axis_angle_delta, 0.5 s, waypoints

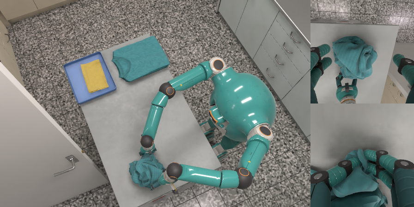R 593 -19 17, 1 0 -100, -100 0 -1, 4, tips 0 -11 143, 12 10 145, -12 10 145. L 614 222 261, 24 0 -97, 97 -1 24, 100, tips 0 59 145, 12 -58 147, -12 -58 147. Base. Camera 731 415 1794, -16 -37 -92, -90 43 -1

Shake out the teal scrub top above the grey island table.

right position: -0.3 -0.6 2.4; rotation: -0.31 0.94 0.17 0.3; gripper: 0.0; thumb: 0.0 2.0 -1.0; index: 0.0 -1.7 -0.8; middle: 0.0 -1.5 -0.7
left position: 0.0 0.0 0.0; gripper: 9.9; thumb: 0.0 0.0 0.0; index: 0.0 0.0 -0.1; middle: 0.0 0.0 0.0
base: 0.0 0.0 0.0
